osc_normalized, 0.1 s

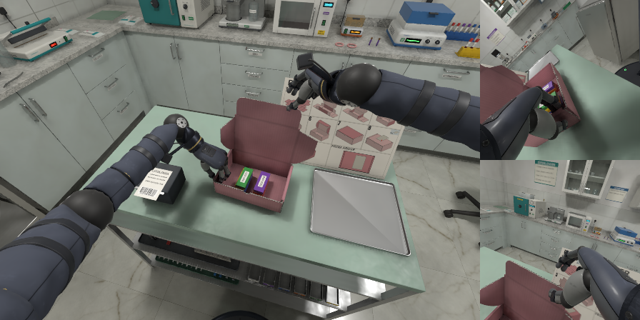R 647 -142 1179, 33 41 -85, 94 -21 26, 44, tips 15 18 124, 23 76 125, 7 76 125, -10 41 66, -22 39 60. L 561 75 921, -4 -10 -99, 33 94 -10, 4, tips 15 -36 124, 23 -56 125, 6 -56 126, -10 -40 61, -21 -40 54. Base. Head 0 49. Camera 129 0 1515, 66 0 -75, 0 -100 0

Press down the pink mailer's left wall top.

[0.000, 0.000, 0.000, 0.000, 0.000, 0.000, 0.09, 0.000, 0.000, 0.000, 0.000, 0.000, 0.000, 0.000, 0.000, 0.000, 0.000, 0.000, 0.000, 0.000, 0.000, 0.000, -0.040, -0.003, 0.002, -0.005, -0.001, 0.041, 1.00, 0.000, 0.000, 0.000, 0.000, 0.000, 0.000, 0.000, 0.000, 0.000, 0.000, 0.000, 0.000, 0.000, 0.000, 0.000, 0.000, 0.000, 0.000, 0.000, 0.000]
